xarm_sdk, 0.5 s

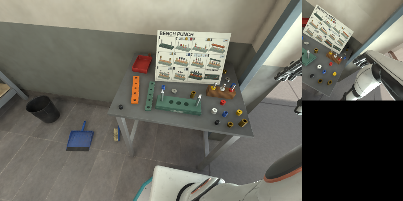R 449 -257 270, 0 0 -100, 100 0 0, 136, tips 21 -15 175, 30 148 177, 6 149 178, -18 150 173, -40 147 146. Base. Camera 15 170 644, 62 12 -78, 19 -98 0
arm.set_servo_cartesian([448.9, -256.9, 270.0, -180.0, -0.1, 90.0])
arm.set_gripper_position(850)
arm.move_thumb(21.2, -15.4, 175.3)
arm.move_index(29.9, 148.5, 177.0)
arm.move_middle(5.6, 149.2, 177.9)
arm.move_ring(-17.8, 149.7, 172.7)
arm.move_little(-39.9, 147.0, 145.9)
base.move(0.0, 0.0, 0.0)

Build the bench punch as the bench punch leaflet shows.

arm.set_servo_cartesian([449.0, -257.4, 230.8, -180.0, 0.0, 90.0])
arm.move_index(30.0, 148.4, 177.0)
